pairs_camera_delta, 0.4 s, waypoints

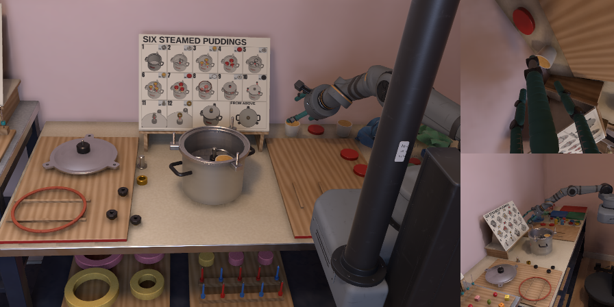R 238 -141 1652, -28 11 95, 14 99 -7, 80. Base. Camera 864, 7 -84 -54

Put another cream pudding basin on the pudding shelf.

position x=-13 y=+6 z=+43 rotation rx=+0.5 ry=+0.3 rz=+0.0 | base forward=+0 left=+0 turn_left=+0.0
